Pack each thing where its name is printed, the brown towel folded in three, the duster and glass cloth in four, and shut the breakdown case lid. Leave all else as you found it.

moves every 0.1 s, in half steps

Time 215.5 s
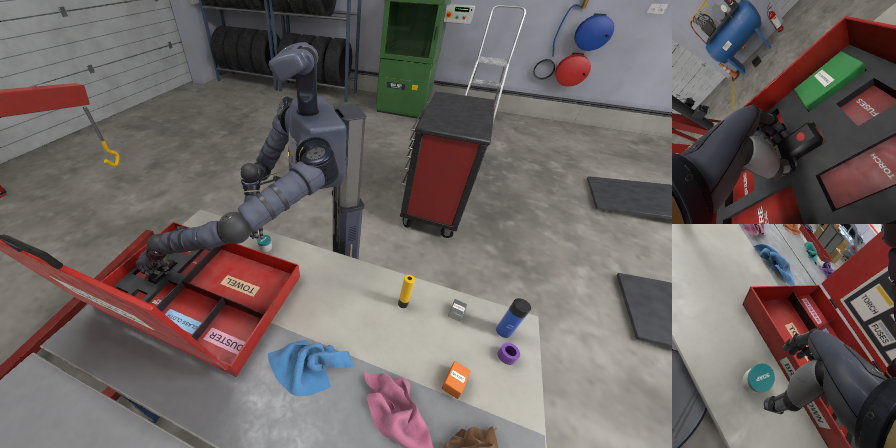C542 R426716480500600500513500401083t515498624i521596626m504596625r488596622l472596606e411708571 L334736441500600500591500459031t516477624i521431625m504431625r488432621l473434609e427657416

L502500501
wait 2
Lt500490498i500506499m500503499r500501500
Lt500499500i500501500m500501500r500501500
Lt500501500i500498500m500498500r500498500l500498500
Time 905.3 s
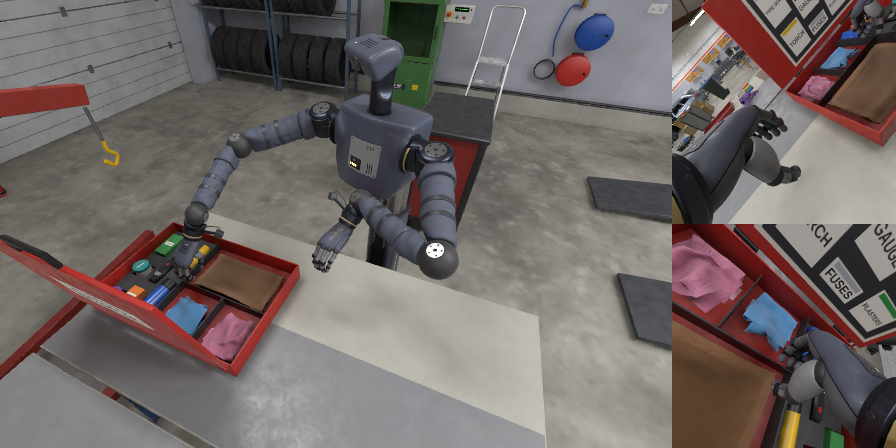C542 R377721427498599512456510411031t515524624i521570625m504570625r487570622l472572609e411644515 L494692416488598487569517570059t515490624i521416625m504416625r487415622l472413609e562642373

R499500504 B500500502
R499500507 L503500500 B501500504
R500500510501502498500 L505500497500498500500 B502500507
R497500513 L507502495 B502500509
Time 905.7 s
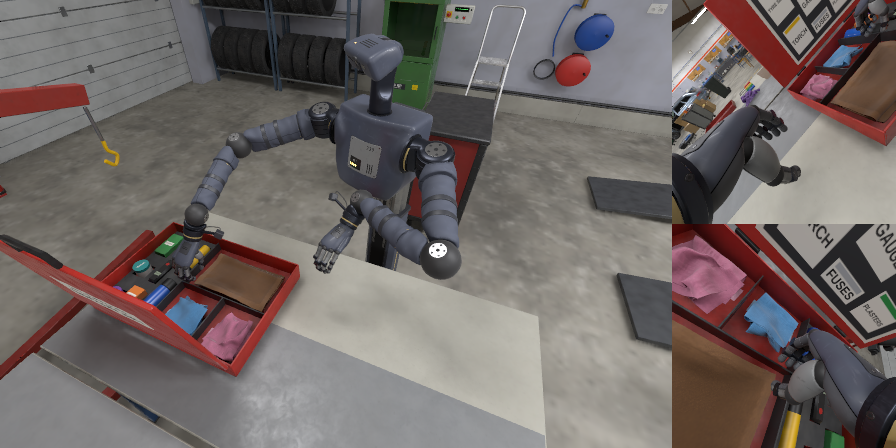C542 R377721426499599513456511411031t515524624i521570625m504570625r487570622l472572609e410643514 L495692415488598487568517572059t515490624i521416625m504416625r487415622l472413609e564642373

R496500517500502500500 L505500497500498500500 B502500511
R497500523500504500500e495490519 L507500498 B503500512
R495500529500504500500 L506500499500498500500 B503500514
R491498534500506500500 L506500499 B504500516
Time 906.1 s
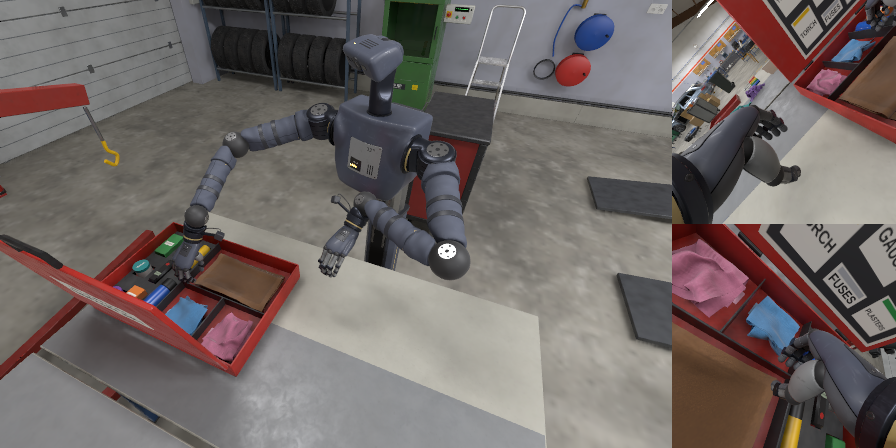C542 R378721424498599513457511410031t515524624i521570625m504570625r487570622l472572609e408642513 L499692412489598487564517575059t515490624i521416625m504416625r487415622l472413609e569642373

R491500537500506500500 L507500498500498500500 B504500518
R489500542500506500500 L505500497 B504500519
R488500547500506500500 L505500497 B505500520
R487498551500508500500 L504498498500498500500 B505500521
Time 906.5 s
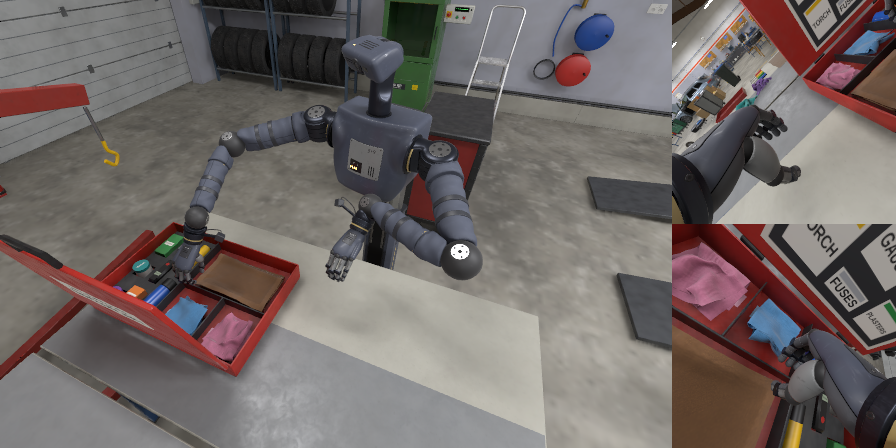C542 R379721423498599512458510410031t515524624i521570625m504570625r487570622l472572609e405641512 L504692407490598486559517579059t515490624i521416625m504416625r487415622l472413609e576642373

R484500554500508500500 L504500498 B505500522
R483502556500508500500 B505500523
R483500559500508500500 L503500500 B505500524
R482498560501508498500 B505500524
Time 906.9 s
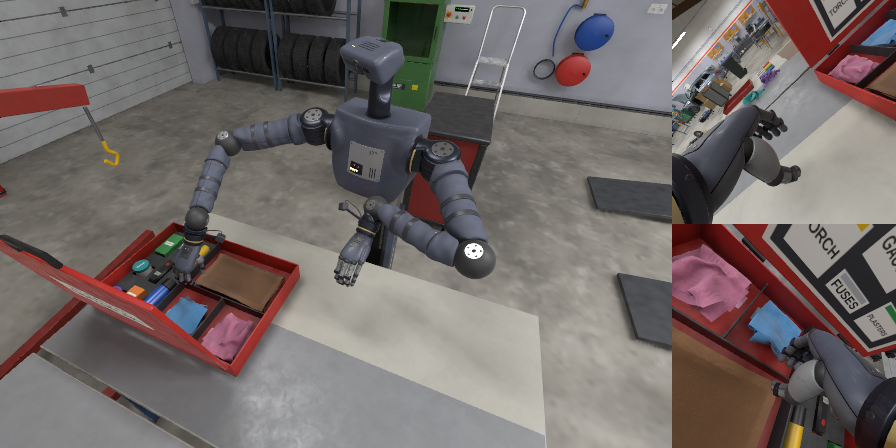C542 R379721422498599512459510409031t515524624i521570625m504570625r487570622l472572609e402639511 L510692403491598485552517583059t515490624i521416625m504416625r487415622l472413609e585642374

R481500562501510498500 B506500524
R481500562500510500500 B506500524
R481500562500510500500 B505500523
R480500563500510500500e499482546 B505500523
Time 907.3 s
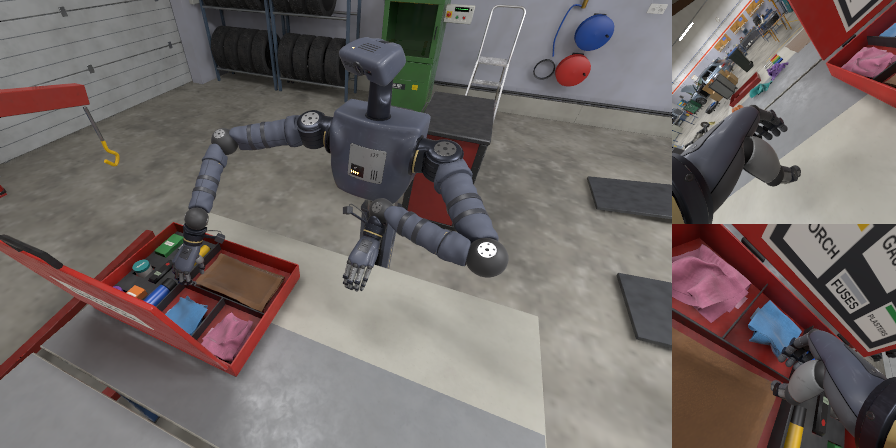C542 R379721422498599513459511410031t515524624i521570625m504570625r487570622l472572609e400637510 L515692399492598485547517587059t515490624i521416625m504416625r487415622l472413609e592642376

R481500565500510500500 B505500522
R482498560500508500500 B505500522
R483502559503508500500 L497500500 B505500520
R482500555500508500500 B505500519
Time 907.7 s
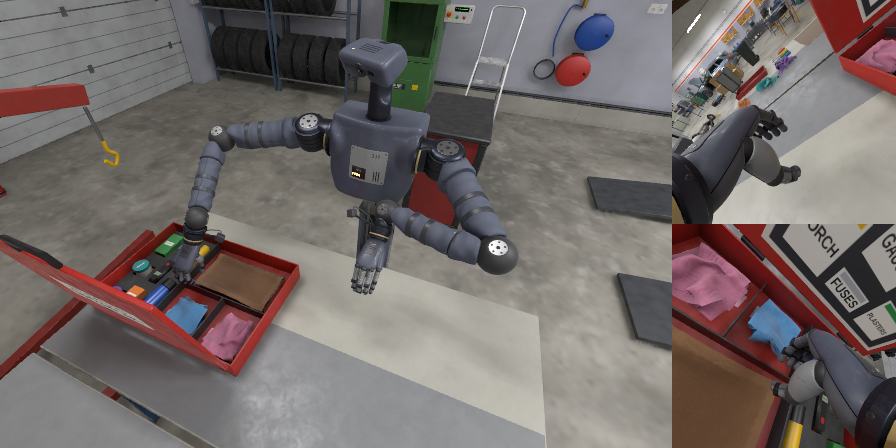C542 R379721423498599513458511410031t515524624i521570625m504570625r487570622l472572609e398634509 L521692396493598484541517590059t515490624i521416625m504416625r487415622l472413609e599642377

R483500553500508500500 L497500500 B504500518
R485500550500508500500 L497500500500502500500 B504500516
R486500546500508500500 L496500502 B503500514
R486500543501506498500 L496500502 B503500513
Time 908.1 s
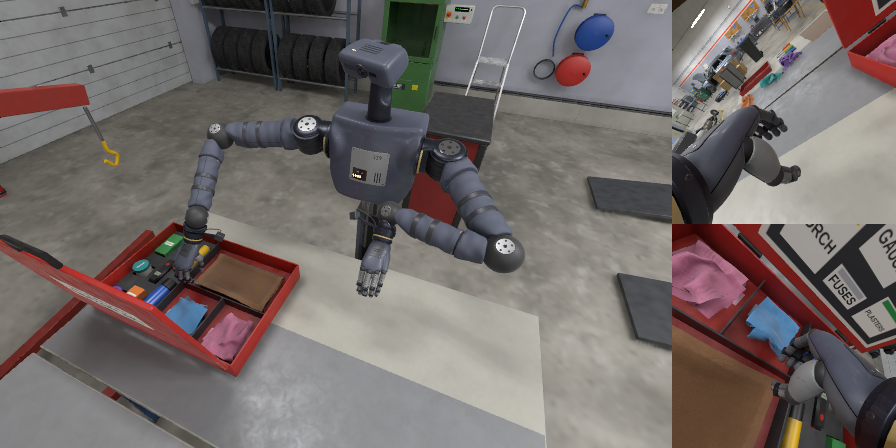C542 R378721424498599513457510410031t515524624i521570625m504570625r487570622l472572609e398631509 L525692393494598484537517591059t515490624i521416625m504416625r487415622l472413609e604642379

R488500537501506498500 L494500501 B502500511
R489500532500506500500 L494500501500502500500 B502500509
R490500528 L494500501 B502500507
R494500523500502500500 L493498502500502500500 B501500505
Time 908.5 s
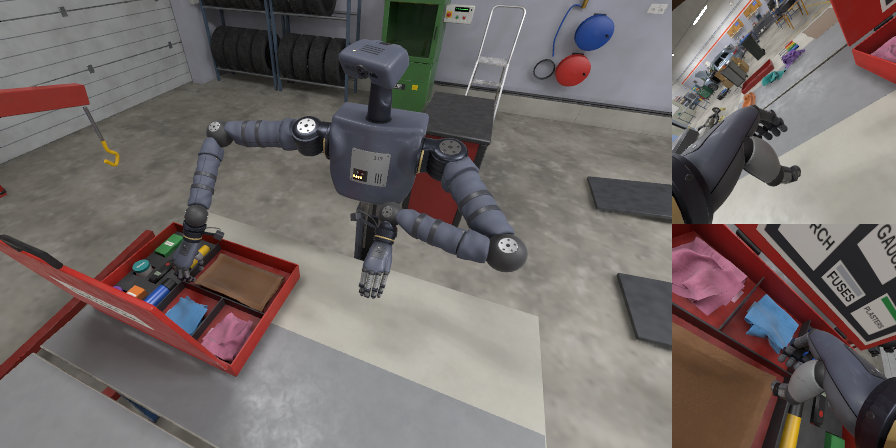C542 R377721426498599513457511410031t515524624i521570625m504570625r487570622l472572609e398630510 L526692392494598484535517592059t515490624i521416625m504416625r487415622l472413609e606642380

R493500518500504500500 L493498502500502500500
R494500513 L493500502500502500500
R496498512500502500500 L494500501500502500500
R497500507 L497500500500502500500
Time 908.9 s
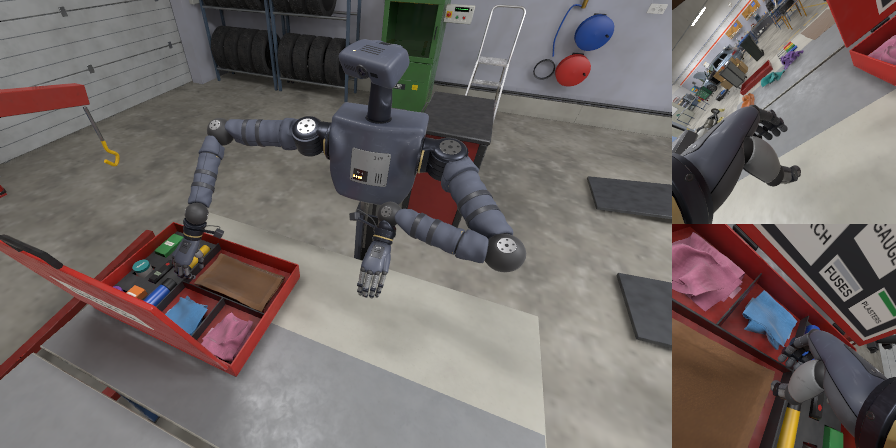C542 R376721428498599513455511411031t515524624i521570625m504570625r487570622l472572609e398629511 L525692393494599484537517591059t515490624i521416625m504416625r487415622l472413609e605642380

hold
L500500500
hold
hold
R499500494t500499500i500501500m500501500r500501500l500501500 L498498499500502500500
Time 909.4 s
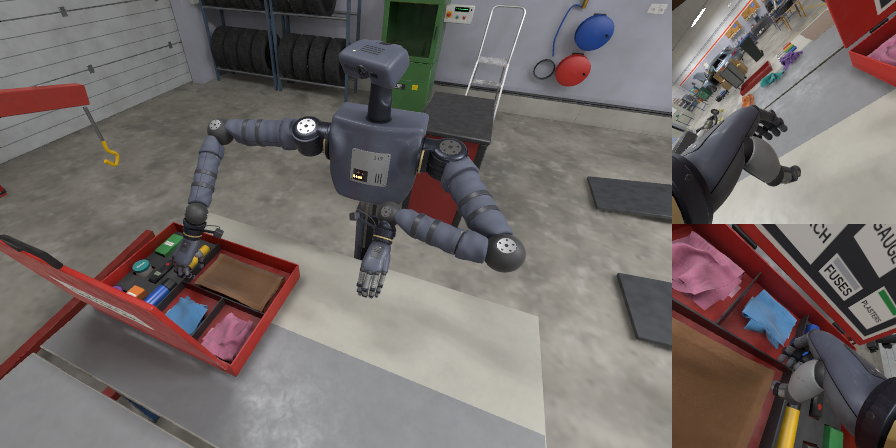C542 R376721429498599513455511411031t515524624i521570625m504570625r487570622l472572609e398629512 L524692393494599484537517591059t515490624i521416625m504416625r487415622l472413609e605642379

R498500483497498500500t500498500i500503500m500502500r500503500l500503500 L495494496500504500500
R495498468496498499500t500498500 L491488492500508500500
R494498457493496499500t500496500i500504500m500504500r500504500l500504500 L485484490500510500500
R493500445491494498500r500502500 L479478488500514500500
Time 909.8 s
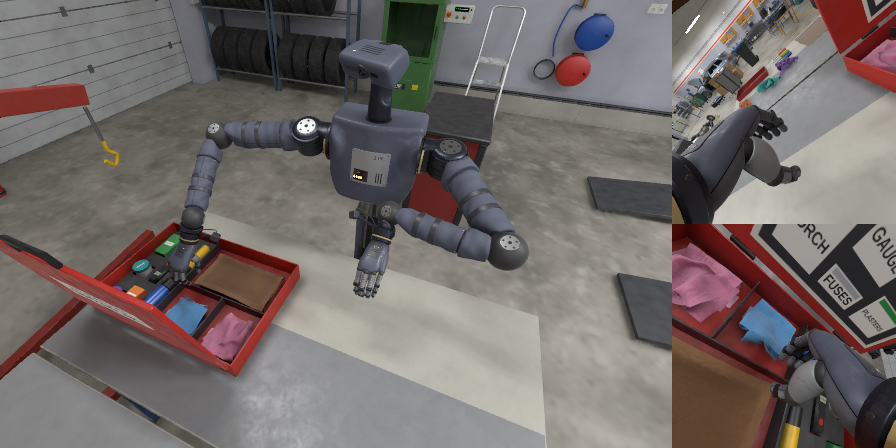C542 R375721421499600509457507410038t515520624i521574625m504573625r487574622l472576609e397630508 L522689391493599484543517589059t515490624i521416625m504416625r487415622l472413609e605640379

R491500438490494497500t500496500i500503500m500504500r500503500l500503500 L474472484500520500500
R490500433488496498500i500502500 L473468483500522500500
R490502436490496500500t500497500i500503500m500503500r500503500l500503500 L470466483499522502500
R491506441493496499500 L470466483502522501500
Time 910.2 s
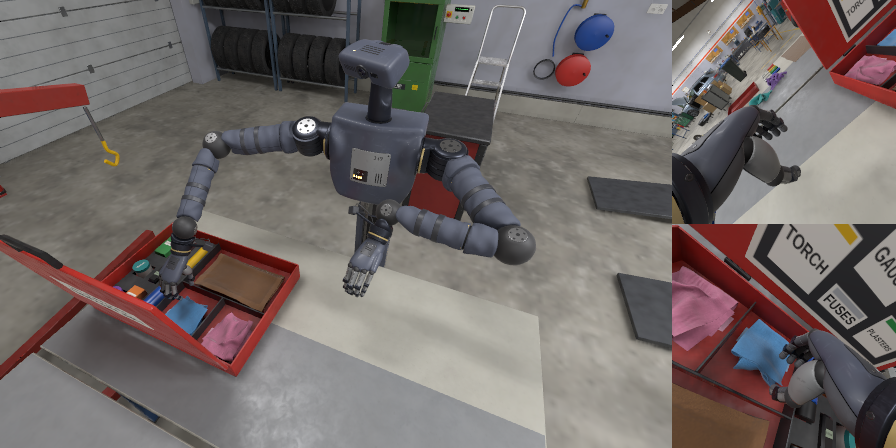C542 R373722406500600502461502408045t515517624i521577625m504577625r487577622l472580609e397634498 L515682388490598485557517580059t515490624i521416625m504416625r487415622l472413609e607634378

R488512444t500498500i500502500r500502500 L471466482502522501500e508466499
R487518446497500500500 L469468480500522500500e504468498
R487522449t500498500i500501500m500501500r500502500l501501500 L469468480500524500500e503470500
R488524457r500501500 L470468483500524503500
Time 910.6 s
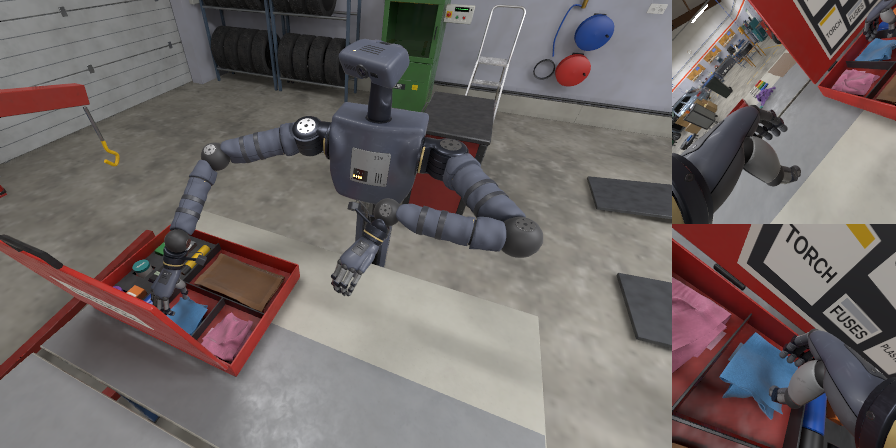C542 R370726395501600500461500408048t514515624i521578625m504578625r487579622l472581609e398639486 L508675383488599488570517569059t515490624i521416625m504416625r487415622l472413609e607627378

R489526463l500501500 L471466482500522503500
R493528474 L473466483500520500500
R495528483 L473470486500520500500
R496526492 L476476488499518502500
